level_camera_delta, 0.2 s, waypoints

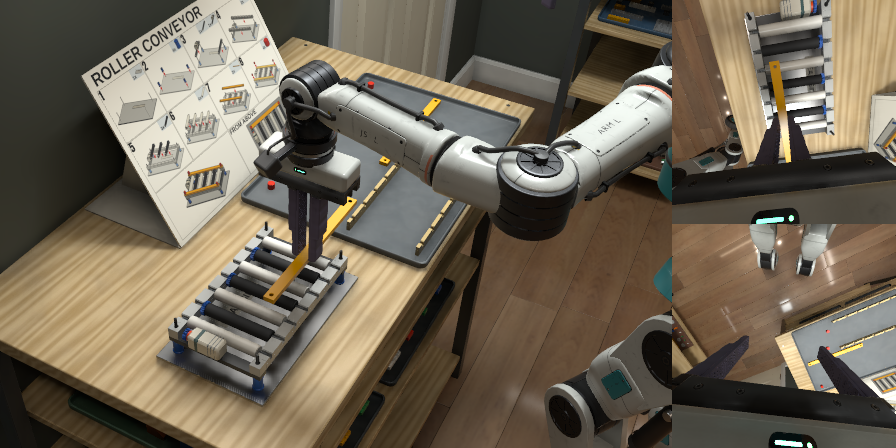R 446 629 1385, 0 100 0, -86 0 -51, 128. L -6 813 911, 0 100 1, -88 0 47, 15. Base. Camera 1732, 3 64 76, 100 -4 0

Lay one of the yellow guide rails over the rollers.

R500500500 L482501448499500501485 B500500500
